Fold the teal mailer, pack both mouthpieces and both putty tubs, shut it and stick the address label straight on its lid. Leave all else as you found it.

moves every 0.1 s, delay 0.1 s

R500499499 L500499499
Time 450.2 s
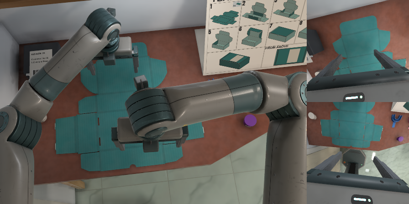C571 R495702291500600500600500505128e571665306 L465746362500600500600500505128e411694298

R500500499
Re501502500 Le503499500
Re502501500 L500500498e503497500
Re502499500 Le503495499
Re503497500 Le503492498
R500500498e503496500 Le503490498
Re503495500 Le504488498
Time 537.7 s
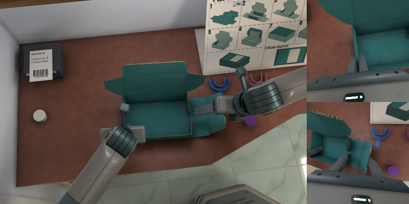C571 R541752327465593515594533511075e646689341 L473766320497591541600500505008e439682218

R474477499494500496495
R497478500497500497500
R526481501500501497495
R551486502
R563491502503500498479
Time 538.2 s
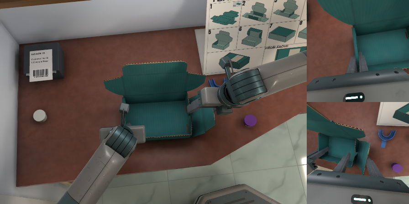C571 R535744327471595509596528508061e637683342 L474766320498591541600500505008e439682218

R561499499504500498500
R553505496506500498488
R547510494507500499500
R542513493508500500487
R532521493511499503500
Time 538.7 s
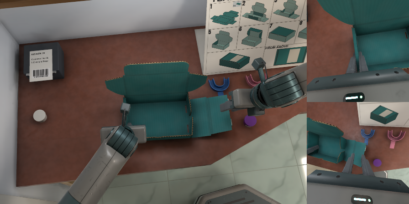C571 R556743327473595516596526510028e655682345 L474766320498591541600500505008e439683218

R521530493514499506485
R508540493516498508500
R500543493516497508500
R497533494511497506500
R498519496507498504500
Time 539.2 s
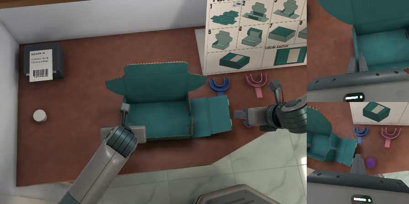C571 R564755325466589531594530516000e664692340 L474766320498591541600500505008e439683218

hold
hold
hold
hold
R487503499499498504500
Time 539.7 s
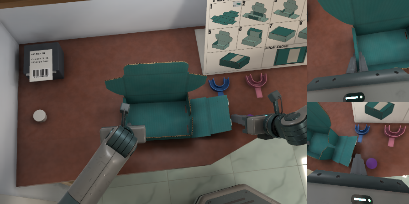C571 R563760324462585536592533520000e665697337 L474766320498591541600500505008e439683218

R472505498499496509500
R460501498499495512500
R456492497500495512500
R456481497500496509500
R458474497
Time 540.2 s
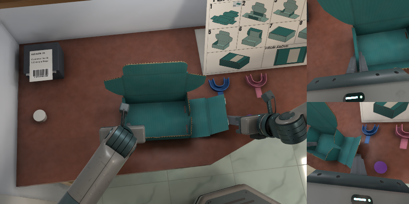C571 R554760324453581533588542523000e663699336 L473766320497591541600501505008e439682218

R461472497500499502500
R468474498500500499500
R475480499500501498500
R478486501500501498530
R474489502
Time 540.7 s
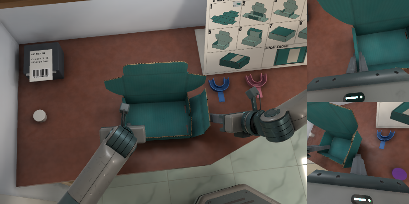C571 R539751323450580532586544524000e649696338 L474766320498591541600500505008e439683218

R468491501501501499539
R463494499501501497500
R462499498501503493509
R470507498501506487500
R482516497501509480496
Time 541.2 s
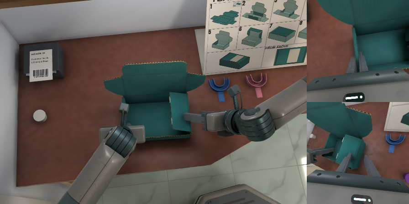C571 R527749323454582534589540523051e635693337 L473766320498591541600500505008e439682218

R494522497501511475500
R501524496501512474495
R503524497501511475500
R504524497501510477500
R505520499501509479497e456503472
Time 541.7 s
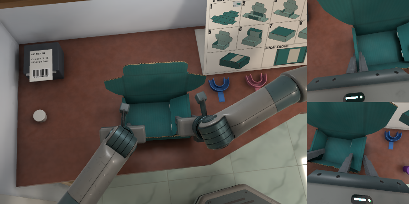C571 R522756322485591539599512510042e610690330 L474766320498591541600500505008e439683218

R507517499501508482500e465503475
R509513499501505488503
R509510499500502495490
R509507500500500501489
R507506500500499504468
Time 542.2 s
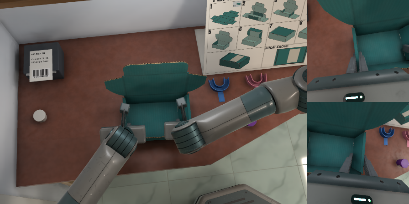C571 R525763322509591541599490501032e599691322 L473766320497591541600501505008e439682219

R507506500500498505500
R507505500500497506500
R504506501500498503500
R504507501499499501500
hold
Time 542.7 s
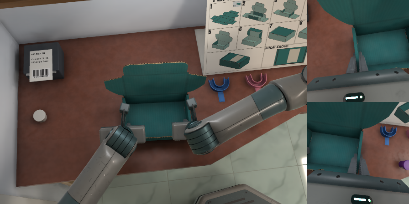C571 R526763322499591541600499505008e605692326 L473766320497591541600501505008e439682218

hold
R503507500499500500500
hold
hold
hold
L502500500500500500519
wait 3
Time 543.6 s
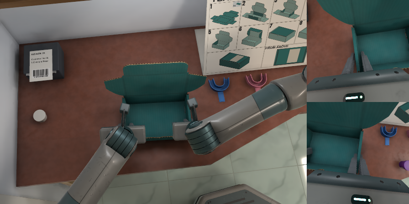C571 R526763322498591541600500505008e606692326 L474766319498591540600501505027e439683219

L502490501
L503473501
L504453501500500498500e493478501
L507437502498501496500e491472502
L515439504494503488500
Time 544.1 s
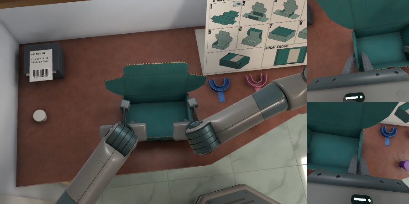C571 R526763322498591541600500505008e606692326 L474758320498591541600500505027e438680219

L527453509489506478500e500495517
R503507500500500500515 L537469513484508468496e508517527
R503507500500500500506 L550479517481510459500e516533540
L561482518479511454495
L571486516483509461500
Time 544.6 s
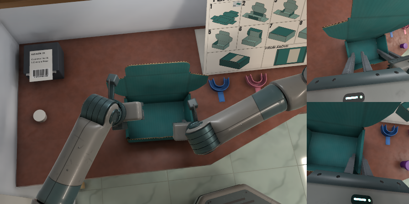C571 R527766322498591540600500505015e606693326 L486743324534591523594466500018e439679225

R502498499500500500493 L578494511489506473491
L581504506
L580513503498501495491
L568518501
L551521501
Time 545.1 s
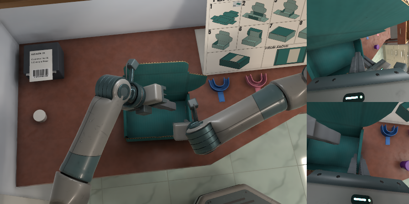C571 R527765322498591540600500505009e607693326 L516743329561579508579439500000e447692241

R500499500 L530521500
R500499500500500500504 L514520500
L505518499
L502516499
R501499499500500500496 L502514499
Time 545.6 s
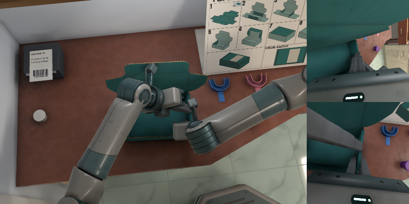C571 R527765322498592540600500505013e606693326 L525750329561579509579439500000e452699245

L502517499
L502519499
L502521499
L502522499
hold
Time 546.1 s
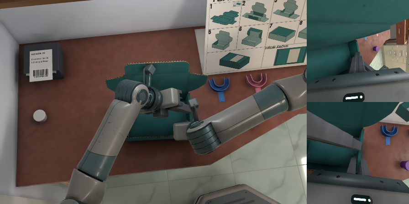C571 R527765322498591540600500505011e607693326 L525751329563577509577437499000e452699244

L502522499
L502523499
hold
hold
hold
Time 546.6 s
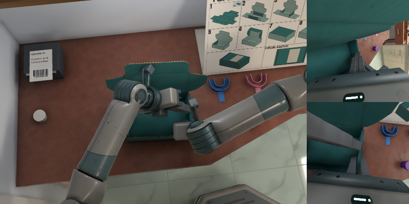C571 R527765322498591540600500505011e607693326 L525751329564576508576436500000e453700245

hold
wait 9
R501500499500499499503
hold
hold
R500500501500500500500
